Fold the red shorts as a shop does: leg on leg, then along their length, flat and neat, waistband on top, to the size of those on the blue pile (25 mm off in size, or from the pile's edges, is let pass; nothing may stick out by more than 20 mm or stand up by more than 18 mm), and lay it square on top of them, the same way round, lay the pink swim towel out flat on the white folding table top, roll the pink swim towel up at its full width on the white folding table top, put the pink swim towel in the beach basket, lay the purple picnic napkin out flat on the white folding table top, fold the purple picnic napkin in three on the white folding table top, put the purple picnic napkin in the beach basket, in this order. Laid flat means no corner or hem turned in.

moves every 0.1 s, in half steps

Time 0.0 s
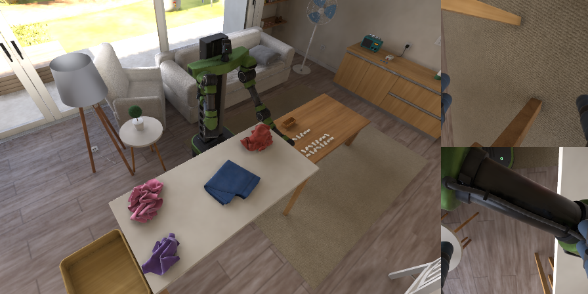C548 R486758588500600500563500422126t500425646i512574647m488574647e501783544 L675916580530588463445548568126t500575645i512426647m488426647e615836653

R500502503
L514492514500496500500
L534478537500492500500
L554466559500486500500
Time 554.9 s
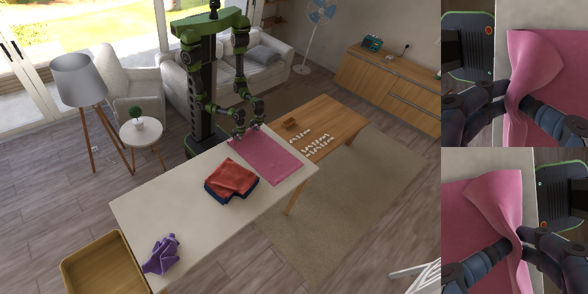C548 R550827572484596524445471578003t500490644i512510646m488510646e486786625 L587827602483596523558529423000t500507643i512490645m488490646e562785684

R486508521476500483500 L486506521475500481500
R486508521475500484500 L486508521475500481500
R488508520474500483500 L488508520475500481500
R486508518474500483500 L488508520475500481500t500493497
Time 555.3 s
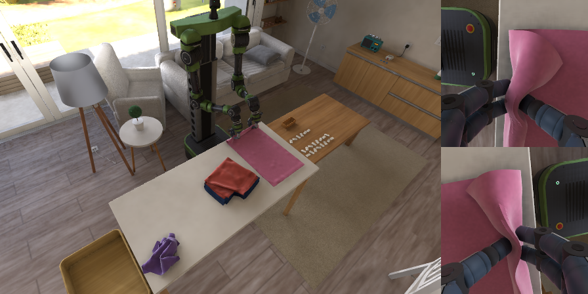C548 R547828575493599510443488581003t500490644i512509646m488510646e476788633 L584828605493599509560511421000t500507643i512490645m488490645e558788696

R486508518475500481500 L489508519475500481500
R488510517475500481500 L489510519475500481500
R490510516472500481500 L490512516475500481500
R491512517472500481500 L491514515474500480500i500506498
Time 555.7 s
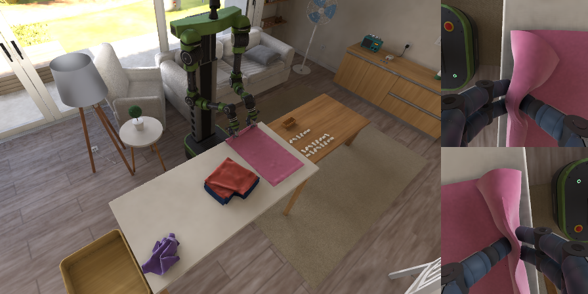C548 R545829577502600497443504582003t500489644i512509645m488510645e465789641 L583828607502600497560496420000t500507643i512490645m488490645e554789708

R491512517472500481500 L491514515472500481500
R491512517472500481500 L492512516471500480500
R491512515472500481500 L492512516472500481500i500506498
R491514515472500481500 L492514516474500480500
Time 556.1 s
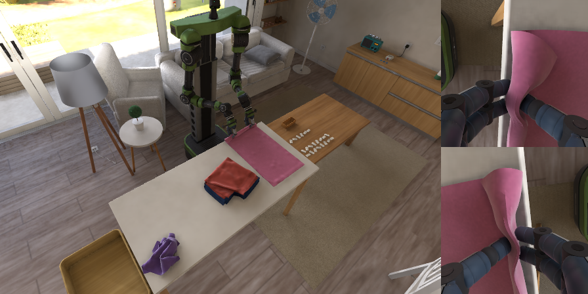C548 R543830580514597480445525580003t500489644i512509645m488509645e454788646 L581830610515597480559475423000t500507643i512490645m488490645e552788720

R491514515472500481500 L493514513474500480500
R493514513472500481500 L494514512474500480500
R496514514472500481500 L496514511474502480500
R496516511474500483500 L497514510474502480500
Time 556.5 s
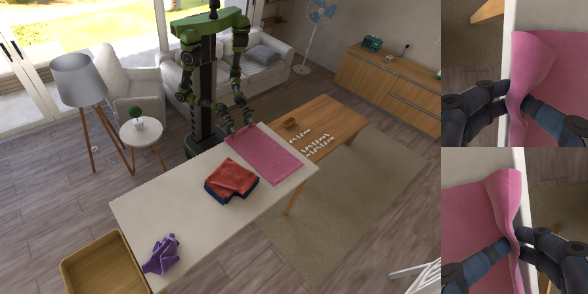C548 R542831581524590465449543574003t500489644i512509645m488509645e445785649 L580832611526591466555458428000t500507643i512490645m488490645e552786730

R497516512476498483500 L496514508476502483500
R499512508483498488500 L499512506483500488500
hold
hold
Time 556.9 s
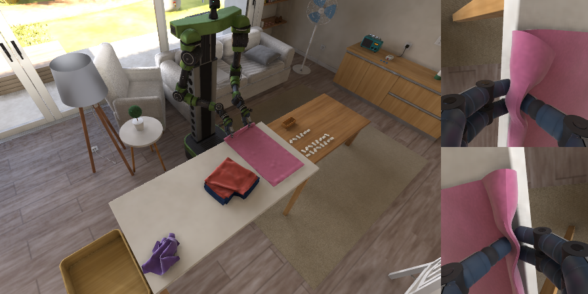C548 R541832582530585457451553570003t500489644i512508645m488509645e439784650 L579833612531585458551448432000t500508643i512490645m488490645e553785735

hold
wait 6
R506504498499500498500t500507496i500496498m500496498 L509504495497500500500t500495498i500503499m500504499
R509504495498500497500t500495500i500507501m500507501 L511504491496500498500t500507501i500493501m500493501
R511504491496500498500t500482501i500520501m500519501 L513502490495500497500t500521502i500481501m500481501
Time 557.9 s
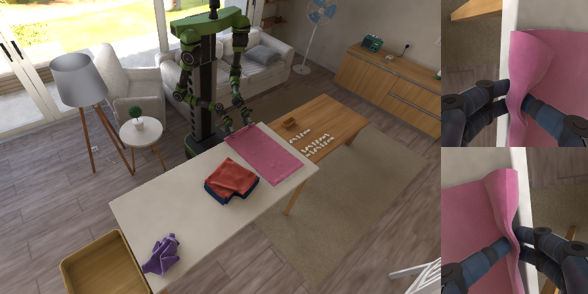C548 R542832582531584456452554569005t500488644i512509645m488510645e439784650 L579833612532585457551447433002t500509644i512489645m488490645e553785735

R511502491496500498500t500478502i500524502m500523502 L513500490t500526502i500478501m500477501
R511502491496500498500t500481501i500520501m500521501 L513500490496500498500i500482501
R511502491t500490500i500510500m500519501 L513500490498500497500
R511500491496500498500m500506500 L513500490498500497500
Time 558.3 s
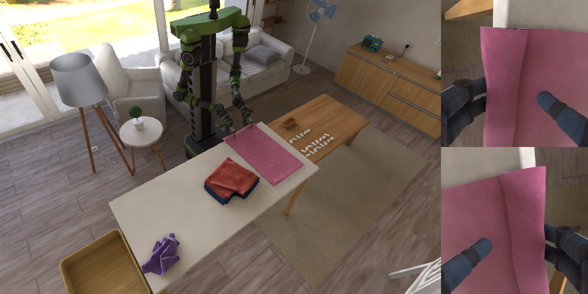C548 R543832580532583454452556568049t500467646i512532647m488533647e440784650 L581832610533583455550444434048t500533646i512468646m488468647e553785734

R511500491t500499500m500501500 L511500491498500497500t500501500m500499500
Rm500498500
R506502498499500498500 L508502497
hold
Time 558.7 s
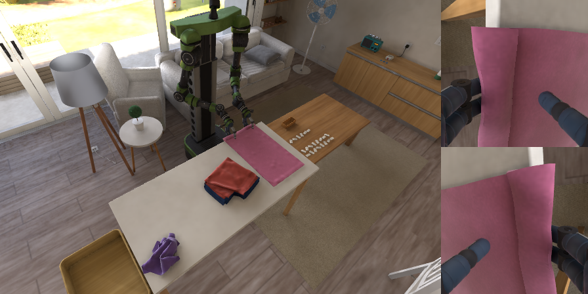C548 R544831579533582453453557567051t500465645i512533646m488534647e441784650 L582832609534582454550443435050t500534645i512467647m488467647e553786733

hold
hold
hold
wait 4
R503502500504500505500 L506500498502500503500
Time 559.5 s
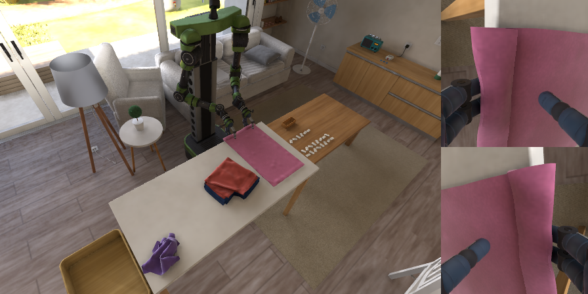C548 R544831579533582453453557567051t500465645i512533646m488534646e441784650 L582832609534582454550443435050t500534645i512467647m488467647e553786733

R504498499508500507500 L508496497507500505500
R508494497511500507500 L509494495509500508500
R508492497512500509500 L506492495512500509500
R508494497512500509500 L506492495512500509500
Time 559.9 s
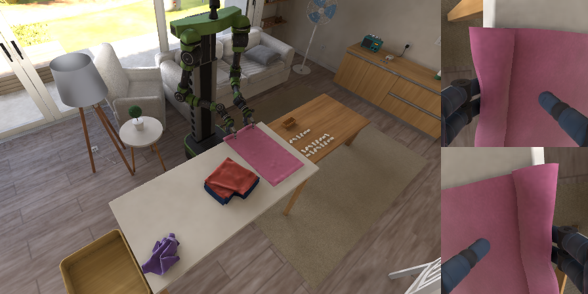C548 R544830578530586458451552570050t500465645i512533646m488534646e443785650 L582830608531585458552448432050t500534645i512467647m488467647e552786731

R508494497513500510500 L508492494513500510500
R509494495513500510500 L509494493513500510500
R509496495514500512500 L509494493514500512500
R511496494517500512500 L509494493516502513500
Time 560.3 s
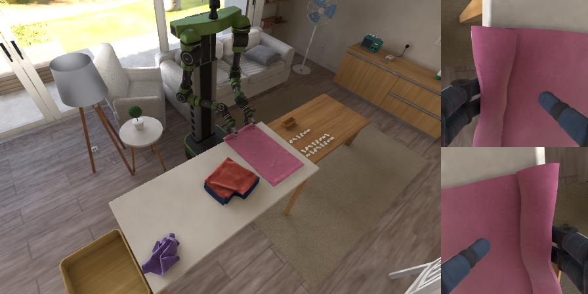C548 R545829577525590464449544574050t500466645i512533646m488534646e447786649 L583829607526590465555456429050t500534645i512467647m488467647e552787727

R511496494517500512500 L509496493518502514500
R511494494517500512500 L511496491518500514500
R511496494517500512500 L511496491517500512500
R511496494518500514500 L513496490516500513500
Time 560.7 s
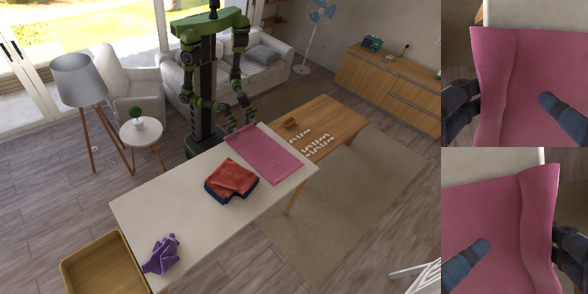C548 R546827576519594473446533578050t500466645i512533646m488534646e452787647 L584828606520594474557467425050t500534645i512467647m488467647e552788722

R511498491518500514500 L511498489516500513500
R513498490518500514500 L513498487516500513500
R513500490517500512500 L511500489518500514500
R513498490517500512500 L514498489518500514500
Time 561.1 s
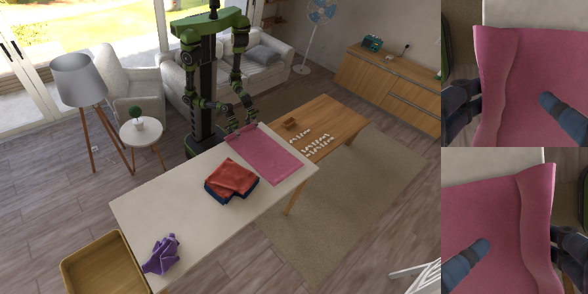C548 R547827575513597481445523580050t500466645i512533646m488534646e459788644 L585827605514597481559477423050t500534645i512467647m488467647e553789715

R513498490517500512500 L514498489517500512500
R511500489517500512500 L514500489517502512500
R513502487514500512500 L513500487514502512500
R514504489514500512500 L513502487514500512500
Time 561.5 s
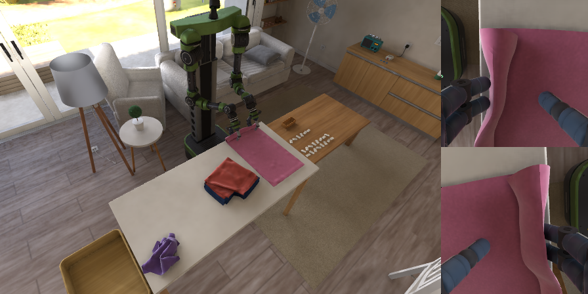C548 R548826573507599490443512582050t500466645i512533646m488534646e466789640 L586827603507599490560488421050t500534645i512467647m488467647e554789707

R514502489513500510500 L511504489513500510500
R513504487513500510500 L513504487513500510500
R511502489513500510500 L513504490513500510500
R511502491 L511502491
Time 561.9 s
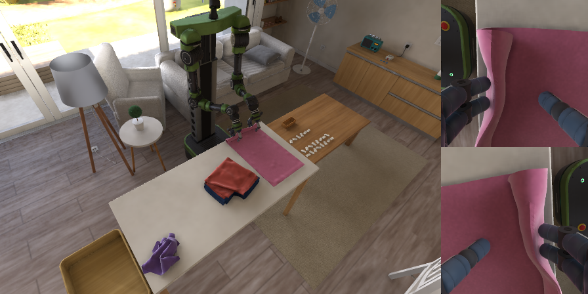C548 R550827571501600499443502582050t500466645i512533646m488534646e472789636 L588827601501600498560498420050t500534645i512467647m488467647e556788700

hold
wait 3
R503504500
hold
hold
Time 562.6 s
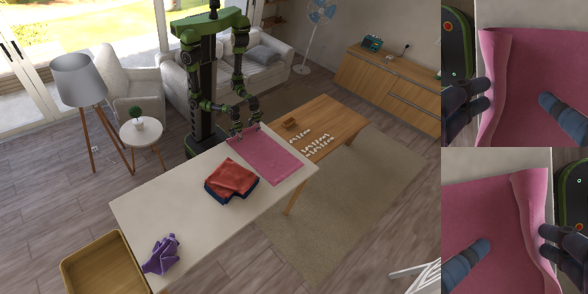C548 R550826571500600500443500582050t500466645i512533646m488534646e474789635 L588826601500600499560500420050t500534645i512467647m488467647e557788698

R506502498503500500500 L506504498501500502500
R508502494505500503500 L509504495505500503500
R510502490507500505500 L511502491507500505500
R511502489508500507500 L511502489508500507500
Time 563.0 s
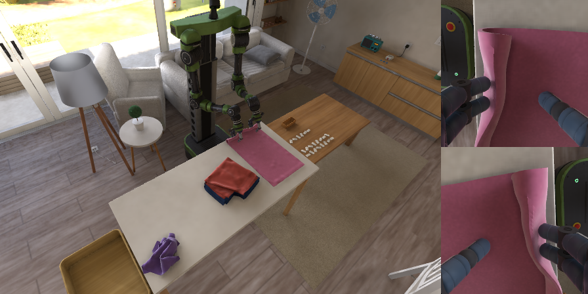C548 R551826570499600502443497582050t500466645i512533646m488534646e475788634 L589826600498600502560502420050t500534645i512467647m488467647e557788697

R513500490507500505500 L511502489507500505500
R513502490507500505500 L511502491507500505500
R511502491507500505500 L513502490505500503500
R510502490 L513504490507500505500
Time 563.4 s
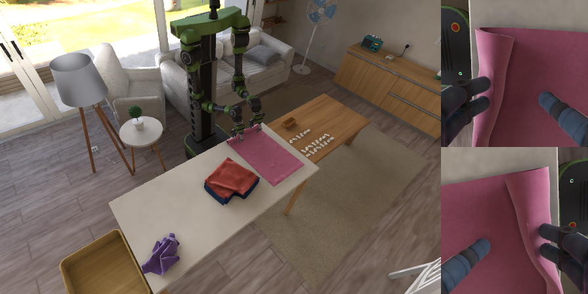C548 R552826569496600506443493582050t500466645i512533646m488534646e479788631 L590826599496600505560507421050t500534645i512467647m488467647e559787693

R511502489505500503500 L511504489
R511502489505500503500 L511502489505500503500
R509504493
R506504495 L506502495502500503500
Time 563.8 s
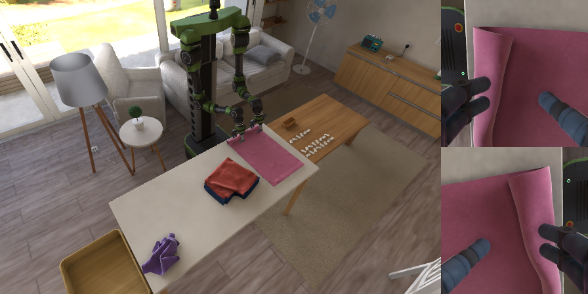C548 R553826567494599508443490582050t500466645i512533646m488534646e482787629 L591826597494600508560510421050t500534645i512467647m488467647e560787689

hold
hold
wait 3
R506504498 L506506498
R506506495 L508508497
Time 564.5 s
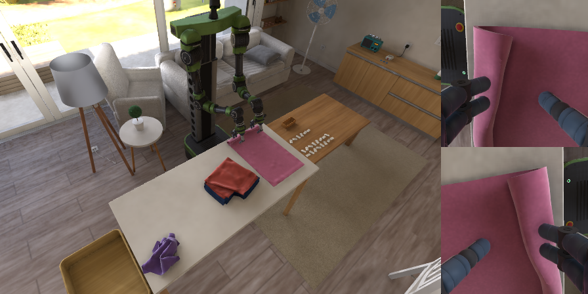C548 R553826567494599508443490582050t500466645i512533646m488534646e482787629 L591826597493599508560511421050t500534645i512467647m488467647e561786688

R509508493 L509508493
R509508493 L509508493
R509506493 L511506491
R509506493 L511506491
